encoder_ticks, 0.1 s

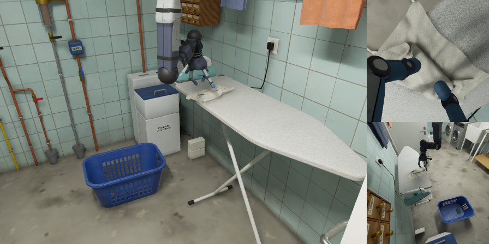R joints -22 -14 138 0 -110 23, 230 92 970, 21 9 -97, 98 -3 21, 30, tips 0 -23 146, 114 0 130, 0 23 147, -115 0 129. Torso joints 667. Base. Camera -684 -971 1466, 53 71 -47, 79 -61 -2
1801,1883,3617,2053,795,2304,30,0,-23,146,114,0,130,0,23,147,-115,0,129,667,0,0,2048

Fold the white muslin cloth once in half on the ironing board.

1804,1915,3609,2049,784,2405,30,0,-23,146,114,0,130,0,23,147,-115,0,129,667,0,0,2048
